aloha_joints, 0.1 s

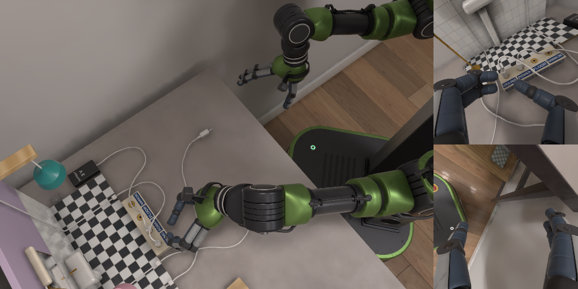R joints -23 -15 118 19 -110 30, 375 -60 737, 43 18 -88, 90 -14 41, 126, tips 0 -75 146, 12 74 147, -12 74 147. L joints 21 -15 121 28 -64 58, 520 378 845, 69 52 -51, 36 -85 -38, 23, tips 0 21 130, 12 -20 130, -12 -19 131. Torso joints 554. Camera 379 499 1684, 9 -37 -92, -98 -20 -2
[0.372, -0.258, 2.120, 0.482, -1.115, 1.004, 0.18, 0.000, 0.021, 0.130, 0.012, -0.020, 0.130, -0.012, -0.019, 0.131, -0.403, -0.258, 2.054, 0.329, -1.922, 0.522, 1.00, 0.000, -0.075, 0.146, 0.012, 0.074, 0.147, -0.012, 0.074, 0.147, 0.554]

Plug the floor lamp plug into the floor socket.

[0.284, -0.242, 2.131, 0.383, -1.093, 1.163, 0.10, 0.000, 0.012, 0.125, 0.012, -0.014, 0.127, -0.012, -0.012, 0.128, -0.403, -0.258, 2.054, 0.329, -1.922, 0.522, 1.00, 0.000, -0.075, 0.146, 0.012, 0.074, 0.147, -0.012, 0.074, 0.147, 0.554]
